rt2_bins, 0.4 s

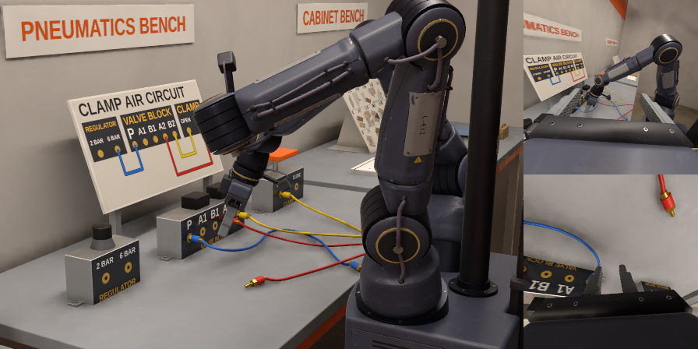R 522 -12 90, 33 15 -93, -43 90 0, 31. L 307 248 401, 33 -94 -7, -94 -33 5, 110. Base. Camera -309 1337 587, 47 -85 -23, -88 -48 0

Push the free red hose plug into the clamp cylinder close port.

0 90 139 125 127 130 186 184 128 128 128 128 128 128 0 128 128 128
